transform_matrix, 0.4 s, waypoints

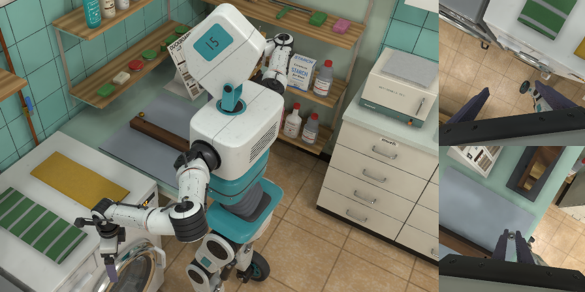R 344 -309 952, 4 -8 -100, -91 -42 0, 20. L 150 517 947, 0 0 -100, 64 -77 -1, 128. Base. Camera -519 990 2254, 38 -60 -71, -82 -57 5
right matrix: 0.419 -0.907 0.037 0.344 -0.904 -0.421 -0.078 -0.309 0.086 -0.001 -0.996 0.952; gripper: 0.020
left matrix: 0.765 0.644 -0.004 0.150 0.644 -0.765 0.004 0.517 0.000 -0.005 -1.000 0.947; gripper: 0.128
base: 0.000 0.000 0.000

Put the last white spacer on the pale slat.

right matrix: 0.483 -0.875 0.042 0.398 -0.871 -0.485 -0.082 -0.368 0.092 0.003 -0.996 1.080; gripper: 0.000
left matrix: 0.765 0.644 -0.005 0.149 0.644 -0.765 0.004 0.517 -0.001 -0.006 -1.000 0.947
